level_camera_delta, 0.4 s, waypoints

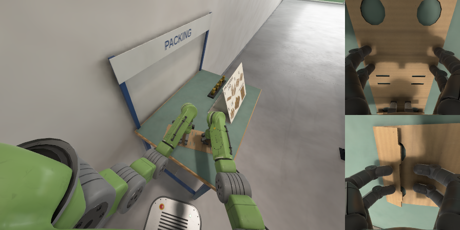R 259 746 379, 14 99 -3, -95 14 26, 30, tips 18 -22 130, 18 25 132, -18 25 132, -18 -20 129. L 86 735 429, 0 100 0, 28 0 96, 106, tips 19 61 147, 18 -61 147, -18 -60 147, -18 61 147. Base. Head 14 50. Camera 752, 0 77 64, 100 0 0

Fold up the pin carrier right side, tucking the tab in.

R492506502505500522501t500503500i500504502m500500500r500498502 L498515497500500501485t500500500i500507502m500498500r500501500
